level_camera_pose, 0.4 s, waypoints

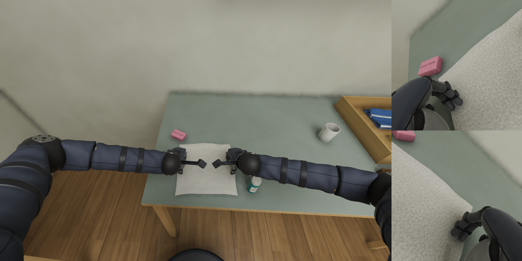R 155 659 372, 0 100 0, -2 0 100, 47, tips 15 16 124, 24 78 125, 6 77 125, -10 40 66, -21 39 60. L -61 659 374, 0 100 0, -5 0 -100, 47, tips 14 -16 125, 24 -78 125, 6 -78 126, -10 -40 66, -22 -39 60. Base. Head 0 49. Camera 677, 0 75 66, 100 0 0
R539665343500600500498500600047t500500500i500500500m500500500r500500500l500500500 L485665343500600500495500400047t500500500i500500500m500500500r500500500l500500500 B500500500 E500500

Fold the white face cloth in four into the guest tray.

R539665343500600500498500600038t501509499i499496500m500496499r500500499l500500499 L485665343500600500495500400038t501492498i499504499m500504499r500500499l500500499
